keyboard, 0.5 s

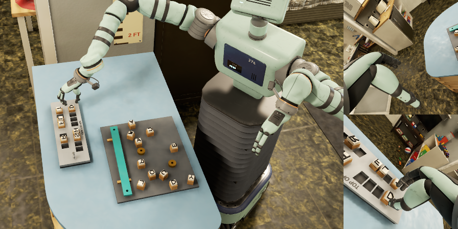R -309 1238 1229, 0 100 0, -96 0 -26, 31, tips 13 17 105, 18 61 105, 4 62 105. L 351 973 842, 0 100 0, 63 0 78, 81, tips 13 10 103, 18 -89 104, 3 -90 105. Base. Camera 1308, 5 72 69, 100 -8 0

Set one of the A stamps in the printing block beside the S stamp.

R> d42 r33 s8 e10 z3 thumb 0 -1 0 index 0 2 0 middle 0 1 0
